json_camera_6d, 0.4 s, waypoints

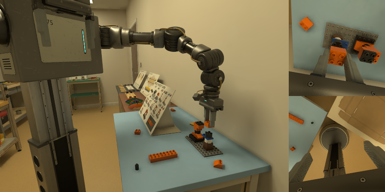R -184 -135 390, 3 97 23, -54 21 -81, 110. L 301 122 714, 4 97 23, -21 -22 95, 31. Camera 439, -3 -97 -23
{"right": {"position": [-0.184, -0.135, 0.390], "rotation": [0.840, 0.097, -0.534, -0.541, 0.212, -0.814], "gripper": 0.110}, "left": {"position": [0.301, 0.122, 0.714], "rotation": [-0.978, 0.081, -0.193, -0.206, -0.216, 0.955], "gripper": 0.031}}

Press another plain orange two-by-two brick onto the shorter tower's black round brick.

{"right": {"position": [-0.184, -0.134, 0.390], "rotation": [0.839, 0.097, -0.536, -0.544, 0.212, -0.812], "gripper": 0.110}, "left": {"position": [0.302, 0.150, 0.720], "rotation": [-0.977, 0.083, -0.194, -0.208, -0.221, 0.953], "gripper": 0.020}}
